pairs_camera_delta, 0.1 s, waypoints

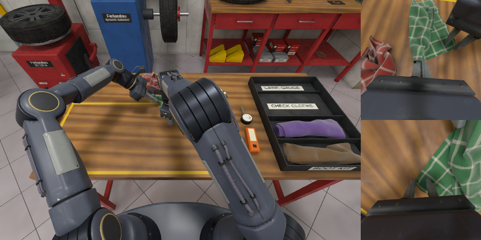R -38 -1 764, 0 61 79, 37 -73 57, 29. L -122 -100 808, 67 45 59, 0 79 -61, 2. Base. Head 0 52. Camera 616, 0 -61 -79

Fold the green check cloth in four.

R: position x=+1 y=+1 z=+3 rotation rx=-0.2 ry=-0.1 rz=-0.1 grip=-5 | L: position x=+1 y=+0 z=+0 rotation rx=-0.1 ry=+0.0 rz=+0.0 grip=-2 | base forward=+0 left=+0 turn_left=+0.0 | head pan=+0.8 tilt=-0.2
